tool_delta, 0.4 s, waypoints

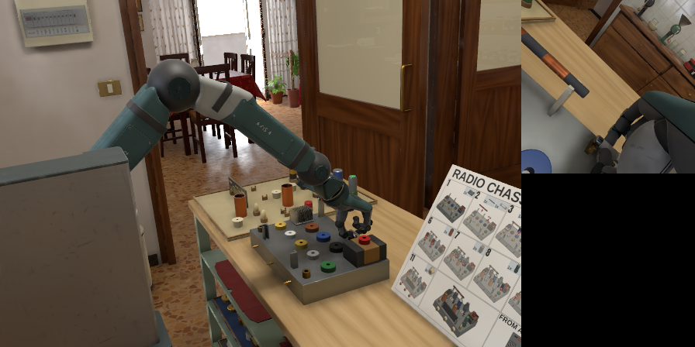R 189 542 1063, 0 100 0, 93 0 38, 0, tips 18 35 106, 19 54 107, 7 45 63. Base. Camera 1422, -3 32 95, 100 8 0

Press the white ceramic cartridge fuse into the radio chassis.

R500500505t501509497i502490494m500500500
